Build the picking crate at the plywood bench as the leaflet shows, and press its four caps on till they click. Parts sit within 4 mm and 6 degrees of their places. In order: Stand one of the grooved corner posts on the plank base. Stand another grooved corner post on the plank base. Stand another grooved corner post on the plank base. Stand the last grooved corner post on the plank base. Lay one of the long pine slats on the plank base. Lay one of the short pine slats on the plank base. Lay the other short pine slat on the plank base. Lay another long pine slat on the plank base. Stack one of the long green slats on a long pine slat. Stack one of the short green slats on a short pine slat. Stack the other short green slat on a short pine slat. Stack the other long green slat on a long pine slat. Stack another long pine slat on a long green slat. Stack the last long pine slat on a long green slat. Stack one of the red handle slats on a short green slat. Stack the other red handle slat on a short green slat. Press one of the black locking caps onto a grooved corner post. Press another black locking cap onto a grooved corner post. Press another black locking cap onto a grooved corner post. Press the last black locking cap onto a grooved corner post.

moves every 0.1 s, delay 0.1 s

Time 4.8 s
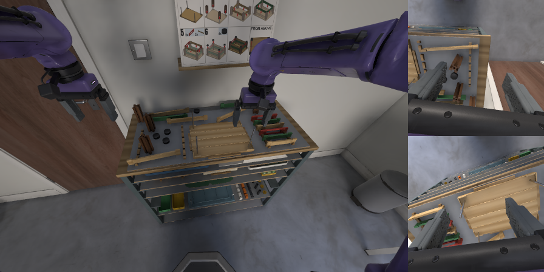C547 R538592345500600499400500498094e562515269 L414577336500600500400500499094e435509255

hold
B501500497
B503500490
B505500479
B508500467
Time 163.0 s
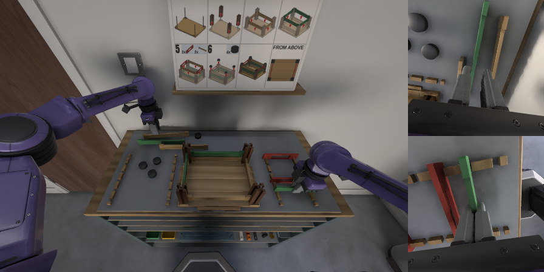C547 R586641308501600500500500400007e631580237 L441625370500600500501500600020e407557294

R501465500
R499463500500502500500
R497465500500504500500
R495471502499507500500
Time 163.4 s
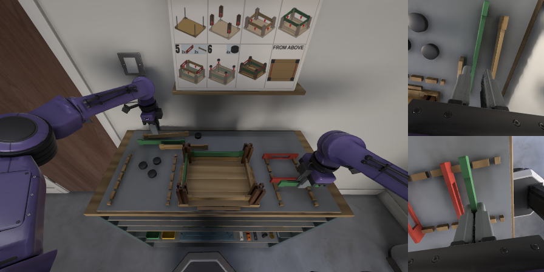C547 R586629308501600501498501400007e631580237 L441625370500600500501500600020e407557294

R493476503499510500500
R492480504499513500500
R491481505500515500500
R490481505500518500500
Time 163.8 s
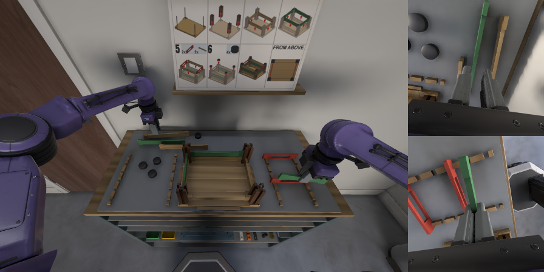C547 R583622309501600500484500401007e631576241 L441625370500600500501500600020e407557294

R488480506500520500500
R487479507500522500500
R486480508500522500500
R485482508500523500500
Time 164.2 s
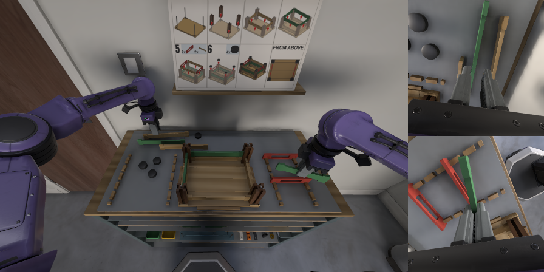C547 R578614311501600499458500409007e630571246 L441625370500600500501500600020e407557294

R484483508500523500500
R482485507500523500500e494486517
R481486507500523501500
R479489506500523501500
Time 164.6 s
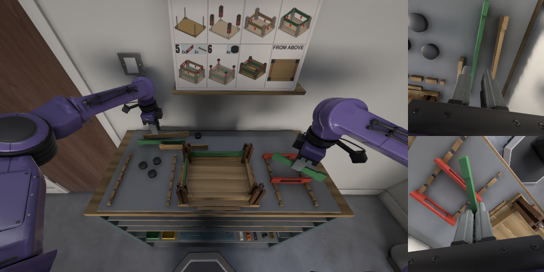C547 R572609314501600499435500424007e627566251 L441625370500600500501500600020e407557294

R478491507500523500500
R476493507500523500500
R475495507500522500500
R474496506501522500500
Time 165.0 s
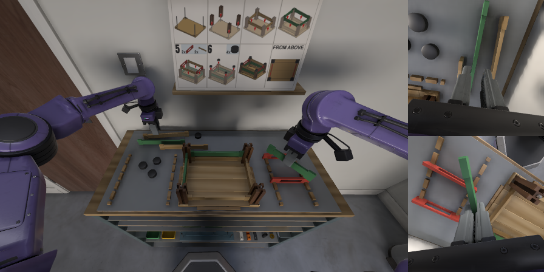C547 R566607316501600499419500441007e624560257 L441625370500600500501500600020e407557294

R473498505501523500500
R472499505501523500500
R471500505500523501500
R471500505500522501500e484486519
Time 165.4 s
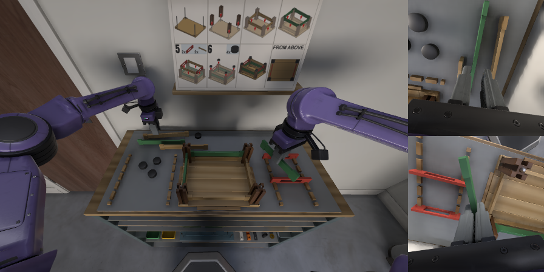C547 R556607318501600499407501464007e619553263 L441625370500600500501500600020e407557294

R472501506500521501500
R475501505500519500500
R479501505500517500500
R483500504500514500500
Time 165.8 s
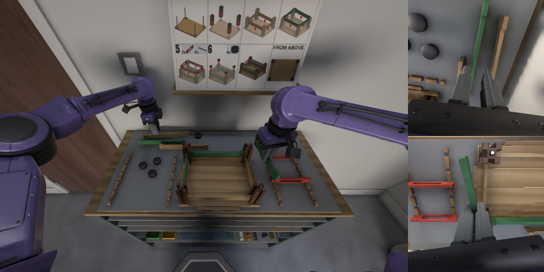C547 R547607320501600499401500489007e614549269 L441625370500600500501500600020e407557294

R486502503501512500500
R489506502501509501500
R492511501500506501500
R495514500500504501500
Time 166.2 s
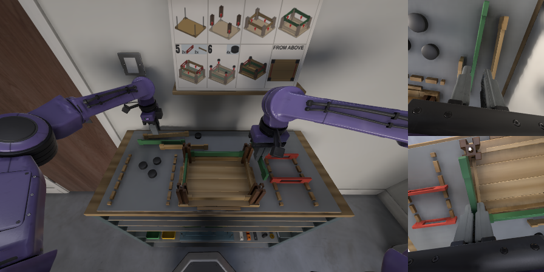C547 R543609320500600499400500499007e611547272 L441625370500600500501500600020e407557294

R498514500500502500500
R500511500
R500509500
hold
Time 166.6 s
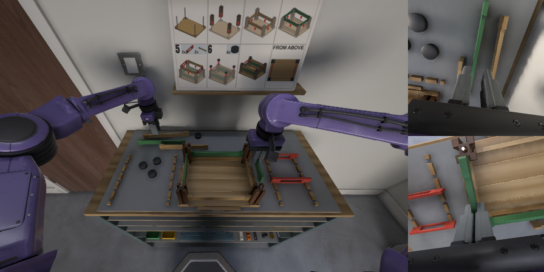C547 R543613320500600499400500501007e610547273 L441625370500600500501500600020e407557294

hold
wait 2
R501500499
R501501499
R501503499
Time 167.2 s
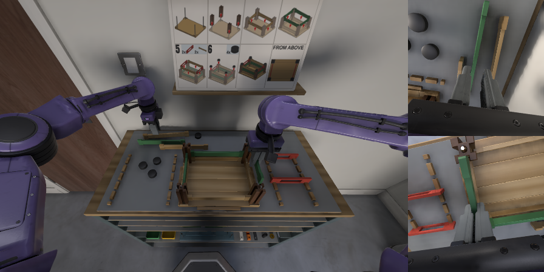C547 R543614320500600499400500501007e611548273 L441625370500600500501500600020e407557294

R500504499
R500505500e501505502
R500505500
R500506500
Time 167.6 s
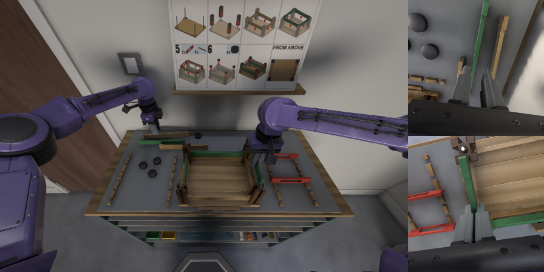C547 R543615320500600499400500501007e611549273 L441625370500600500501500600020e407557294

R500506500
R500505500
hold
hold
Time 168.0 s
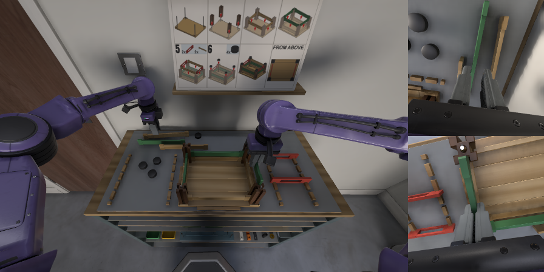C547 R543617320500600499400500501007e611550273 L441625370500600500501500600020e407557294

hold
R500502500
R500505499
R501510499
R501515500
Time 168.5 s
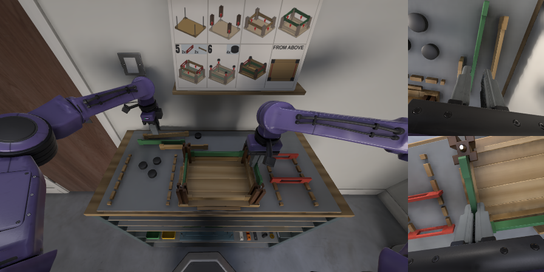C547 R543618320500600499400500501007e611550274 L441625370500600500501500600020e407557294

R500521500
R500526500
R500527500e500512507
R500525500
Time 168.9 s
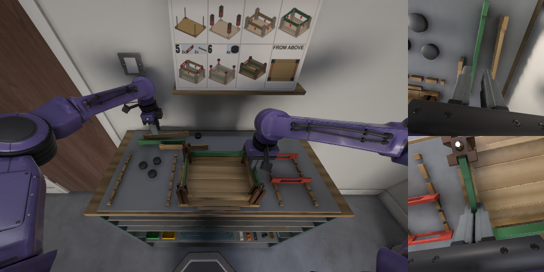C547 R543626320500600499400500501007e611553276 L441625370500600500501500600020e407557294

R500520500
R500515499
R500510499
R500507500
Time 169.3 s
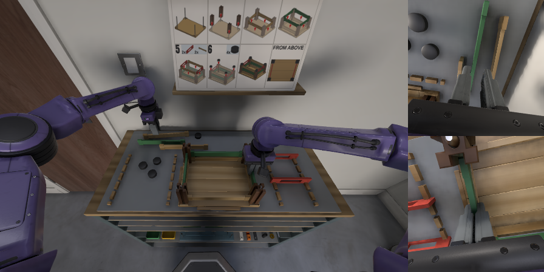C547 R543632320500600499400500501007e611555277 L441625370500600500501500600020e407557294

R500504500
hold
hold
R500501500500499500517
hold
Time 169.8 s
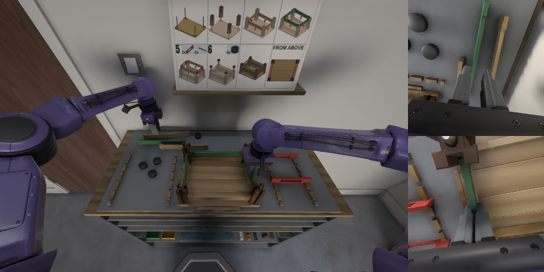C547 R543633320500600499400500500007e611556277 L441625370500600500501500600020e407557294

hold
hold
R500499499
R500496499
R500492500
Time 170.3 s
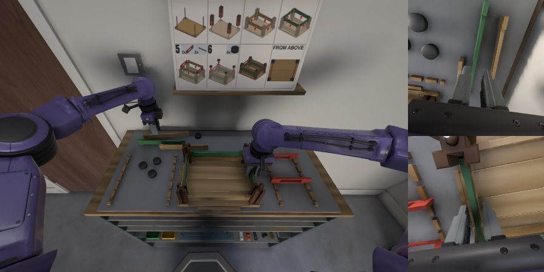C547 R543633320500600499400500500024e611555277 L441625370500600500501500600020e407557294

R500485500
R500478501
R500470500e501491494
R500465500e501490493
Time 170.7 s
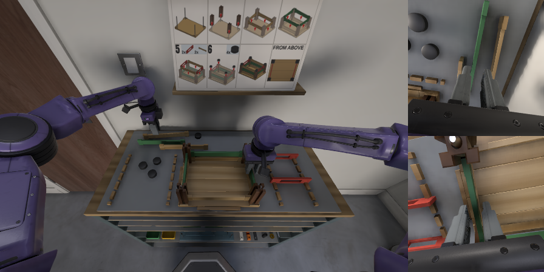C547 R543628320500600499400500500024e611553275 L441625370500600500501500600020e407557294

R502465500500499500500
R504469502500497500500
R507477503500494500500
R511484504500492500500
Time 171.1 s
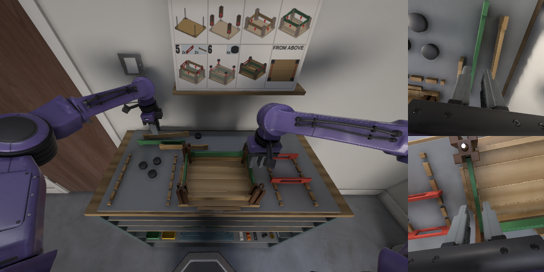C547 R544617321500600500400500498024e612550273 L441625370500600500501500600020e407557294

R515491505500489500500
R518496507499486500500
R521498508499483499500
R524498510500481499504
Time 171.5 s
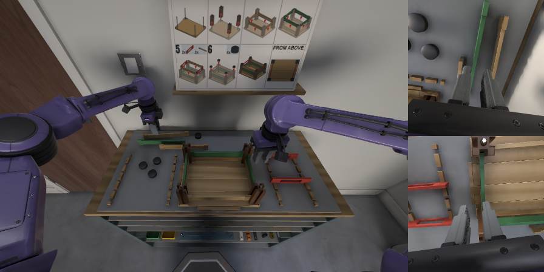C547 R549614322500600499401499484024e614552270 L441625370500600500501500600020e407557294

R526497510500479500500e511514491
R527497509500478500500e512515491
R527498509500478500497
R527499509500478500500
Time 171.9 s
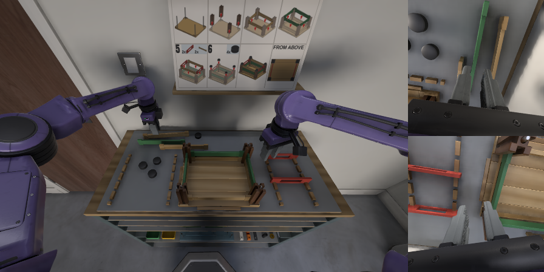C547 R557613326500600499408499461028e618556268 L441625370500600500501500600020e407557294

R526499511500478500500
R524500512500479500500
R523500513501479499500
R521501513501479499500
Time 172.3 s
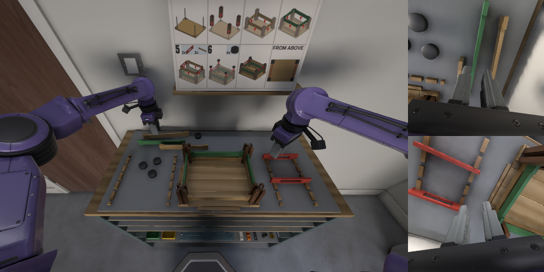C547 R566613329500600499421499439025e620559266 L441625370500600500501500600020e407557294

R520502513500479500500
R519502513500479500500
R517503513500479500500
R516504514500479500504
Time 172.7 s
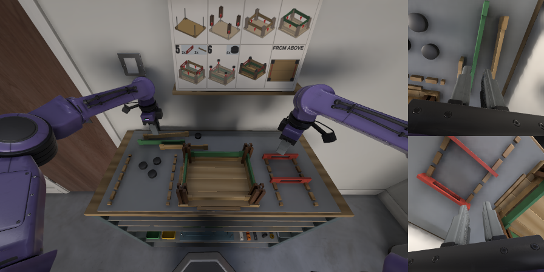C547 R573613334500600499438499421025e621561266 L441625370500600500501500600020e407557294

R515504514500479500500e500508504
R515504514501480500497
R515504513501480500500
R514504513501480500500
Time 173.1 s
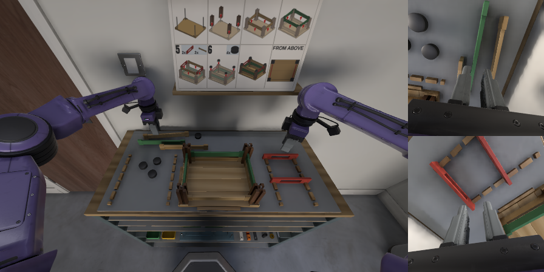C547 R578615339500600499459499409026e621563267 L441626370500600500501500600020e407557294

R513504514500480499500
R512504514500481499500
R511505513500482499500
R510505511500484500500
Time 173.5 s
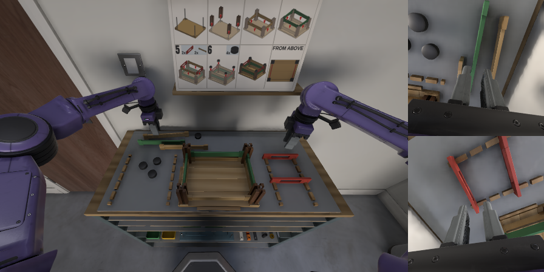C547 R582616343501600499481499402026e620564269 L441626370500600500501500600020e407557294

R508504509501487500500
R507502508501489500500
R505501506501492500500
R503501504500495500500
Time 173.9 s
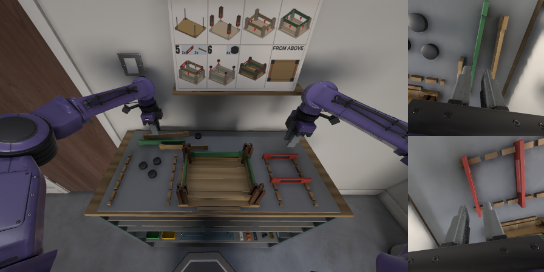C547 R585618347501600500496500400026e619565270 L441626370500600500501500600020e407557294

R502501502
R501500501500499500500
hold
hold
